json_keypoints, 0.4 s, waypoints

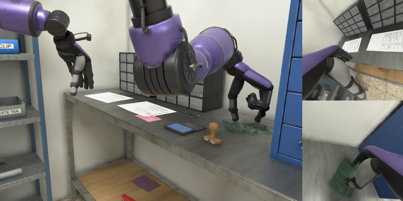R 630 -803 934, 0 2 -100, 6 -100 -2, 41, tips 26 34 218, 27 127 220, 11 76 130, -17 71 116, -38 69 105. L 765 -24 1008, 0 0 -100, -100 0 0, 168, tips 26 19 216, 37 -182 218, 7 -183 219, -22 -184 213, -49 -181 180. Camera -349 -502 1207, 97 11 -22, 11 -99 1
{"right": {"points": [629.3, -805.5, 1054.4, 627.9, -772.9, 935.0, 631.6, -833.8, 933.9], "thumb": [26.5, 34.2, 217.9], "index": [26.8, 126.5, 219.5], "middle": [11.1, 76.1, 130.1], "ring": [-17.3, 70.5, 115.7], "little": [-37.6, 68.7, 104.6]}, "left": {"points": [764.6, -24.2, 1128.3, 670.5, -24.4, 1008.4, 858.5, -24.3, 1008.3], "thumb": [26.4, 18.6, 216.2], "index": [36.8, -182.5, 218.3], "middle": [7.0, -183.1, 219.2], "ring": [-21.9, -183.9, 212.8], "little": [-49.0, -180.8, 180.0]}}

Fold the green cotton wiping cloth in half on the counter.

{"right": {"points": [629.7, -805.8, 1050.9, 629.0, -780.6, 931.4, 630.9, -826.7, 930.6], "thumb": [26.9, 47.3, 216.4], "index": [27.4, 115.7, 218.1], "middle": [11.1, 76.1, 127.1], "ring": [-17.3, 70.5, 113.2], "little": [-36.6, 68.7, 102.1]}, "left": {"points": [764.4, -24.3, 1128.5, 670.4, -24.5, 1008.5, 858.4, -24.4, 1008.5]}}
